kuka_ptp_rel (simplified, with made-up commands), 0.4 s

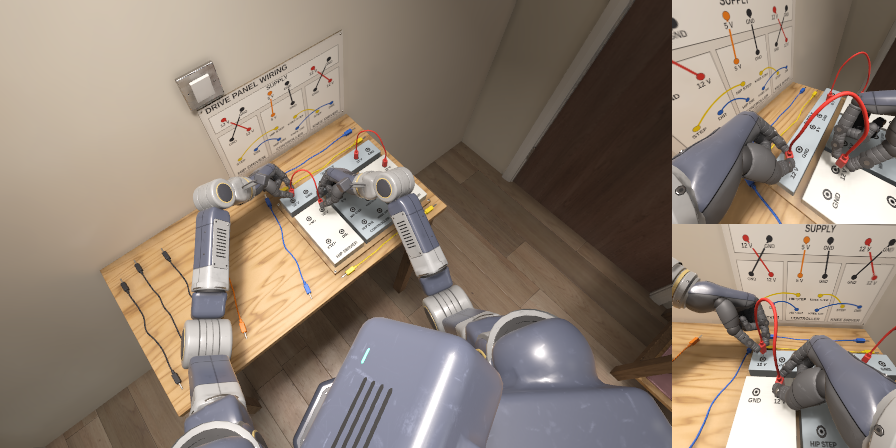R joints 8 33 -14 82 36 -71 15, 600 -62 92, -2 57 -82, 100 8 3, 1, tips 16 35 124, 16 58 125, 7 45 64, -10 42 56, -21 41 52. L joints 10 54 -33 52 60 -63 3, 655 11 91, -19 -54 -82, -94 34 0, 0, tips 16 -37 124, 16 -59 126, 7 -45 63, -10 -43 57, -22 -42 51. Torso joints 553. Base. Camera 92 40 957, 44 -12 -89, -32 -95 -3

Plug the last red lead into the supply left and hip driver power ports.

R: GRIP(0.5)
L: GRIP(0.0)
